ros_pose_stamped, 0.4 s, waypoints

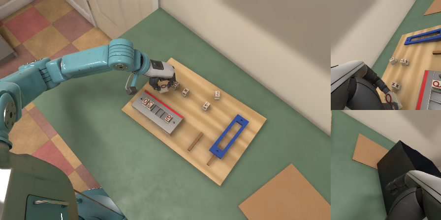R 465 -82 917, 0 0 -100, 100 0 0, 96, tips 15 -12 123, 21 106 124, 4 106 125. L 403 457 919, 0 -1 -100, -97 -25 0, 8, tips 16 -31 124, 16 -63 125, 7 -45 63. Base. Camera 413 34 1655, -1 41 -91, 100 -4 -3
right_pose: {position: {x: 0.4653, y: -0.0816, z: 0.9173}, orientation: {x: 0.707, y: 0.707, z: 0.000, w: 0.000}}
right_gripper: {position: 0.0960}
right_thumb: {thumb_x: 0.0150, thumb_y: -0.0119, thumb_z: 0.1231}
right_index: {index_x: 0.0212, index_y: 0.1056, index_z: 0.1243}
right_middle: {middle_x: 0.0040, middle_y: 0.1062, middle_z: 0.1253}
left_pose: {position: {x: 0.4028, y: 0.4568, z: 0.9190}, orientation: {x: 0.791, y: -0.611, z: 0.003, w: 0.003}}
left_gripper: {position: 0.0083}
left_thumb: {thumb_x: 0.0156, thumb_y: -0.0305, thumb_z: 0.1237}
left_index: {index_x: 0.0159, index_y: -0.0631, index_z: 0.1251}
left_middle: {middle_x: 0.0068, middle_y: -0.0446, middle_z: 0.0626}
base: {forward: 0.0000, left: 0.0000, turn_left: 0.000}

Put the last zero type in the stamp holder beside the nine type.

right_pose: {position: {x: 0.4654, y: -0.0816, z: 0.9172}, orientation: {x: 0.707, y: 0.707, z: 0.000, w: 0.000}}
left_pose: {position: {x: 0.3990, y: 0.3956, z: 0.9123}, orientation: {x: 0.919, y: -0.395, z: 0.002, w: 0.003}}
left_gripper: {position: 0.0000}
left_thumb: {thumb_x: 0.0167, thumb_y: -0.0445, thumb_z: 0.1195}
left_index: {index_x: 0.0179, index_y: -0.0490, index_z: 0.1207}
left_middle: {middle_x: 0.0068, middle_y: -0.0446, middle_z: 0.0625}
